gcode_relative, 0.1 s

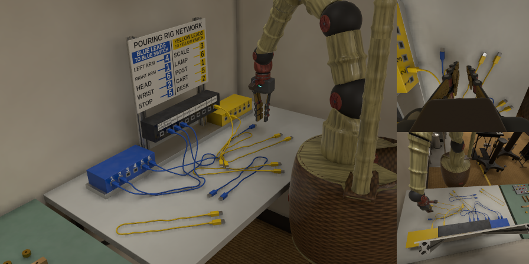R 434 -421 86, 0 0 -100, -97 22 1, 21. Base. Camera -66 1212 864, 40 -80 -44, -90 -42 -6

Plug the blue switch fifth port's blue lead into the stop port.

G91 G1 X5.6 Y-3.1 Z-1.7 A0.0 B0.0 C-1.0 S20.8
